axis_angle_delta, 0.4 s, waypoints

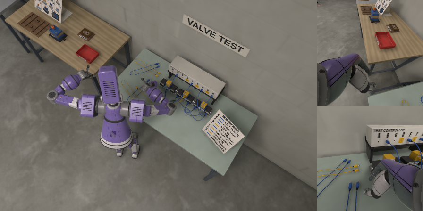R 466 -234 128, 39 30 -87, 49 -87 -8, 14, tips 15 26 124, 15 68 126, 7 43 74, -10 40 66. L 420 300 243, 30 -54 -79, -38 -82 42, 13, tips 15 -27 124, 15 -67 125, 7 -43 74, -10 -40 66. Base. Camera -686 -384 2198, 41 2 -91, 11 -99 2

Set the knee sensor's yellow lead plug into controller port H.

right position: -1.5 12.2 -7.5; rotation: -0.31 0.00 0.95 18.8; gripper: 1.4; thumb: -0.1 0.1 0.0; index: -0.1 0.0 0.0; middle: -0.1 0.0 0.0; ring: 0.0 0.0 0.0
left position: 0.0 0.0 0.0; gripper: 1.4; thumb: 0.0 0.0 0.0; index: 0.0 0.0 0.0; middle: 0.0 -0.1 0.0; ring: 0.0 0.0 0.0
